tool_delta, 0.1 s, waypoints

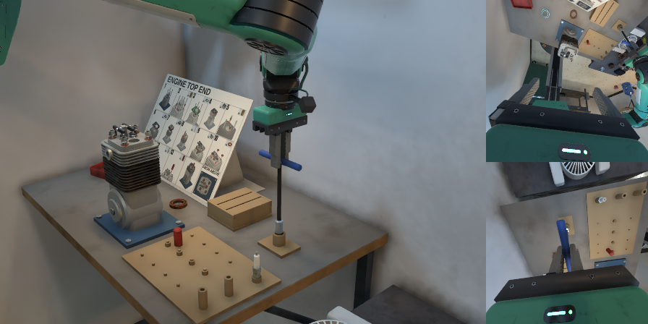R 72 407 1012, 0 100 0, -77 0 -64, 13. L -168 52 1317, -28 83 -48, 79 -9 -61, 110. Base. Camera 610, 0 38 93, 100 1 0

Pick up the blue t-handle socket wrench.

R476515462500500477487 L500499500501500499500 B501500500
